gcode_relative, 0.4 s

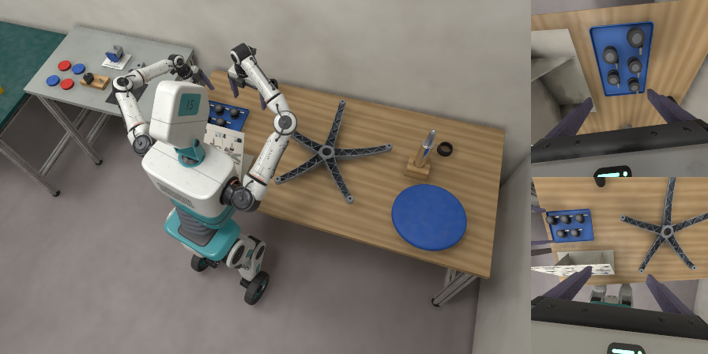R 441 -7 484, 0 0 -100, 0 -100 0, 128. L 531 359 205, 11 -38 -92, 96 27 0, 128. Base. Camera -418 -763 1806, 38 33 -87, 53 -84 -9

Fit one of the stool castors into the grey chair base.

T2 G91 G1 X-6.9 Y13.5 Z-3.6 A2.7 B0.3 C-3.1 S128.0
